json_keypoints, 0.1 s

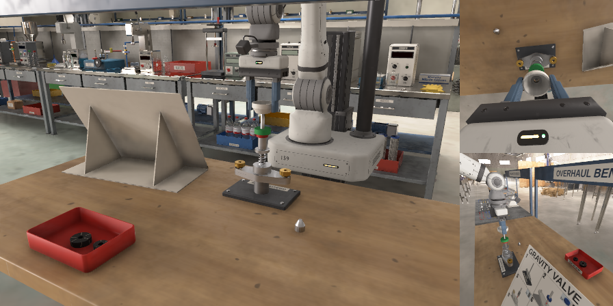R 458 15 241, 0 0 -100, 1 -100 0, 53. Base. Camera 1275 421 420, -81 -50 -31, -52 85 -1
{"arm": {"points": [458.0, 14.8, 361.5, 457.4, 51.3, 241.4, 458.2, -21.9, 241.5]}, "base": [0.0, 0.0, 0.000]}

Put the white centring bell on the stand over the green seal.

{"arm": {"points": [458.0, 14.8, 359.3, 457.5, 49.6, 239.2, 458.3, -20.2, 239.3]}, "base": [0.2, 0.0, 0.000]}
